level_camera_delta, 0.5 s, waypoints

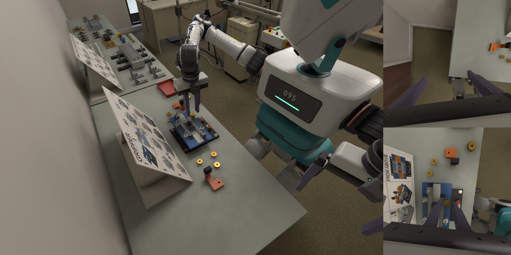R -23 541 608, -1 100 0, 91 1 42, 34. L 303 444 153, 0 100 0, -70 0 71, 128. Base. Camera 651, -4 73 68, 100 5 0

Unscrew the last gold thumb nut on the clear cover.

R499518500500500500500 L500500500500500500500 B500500500
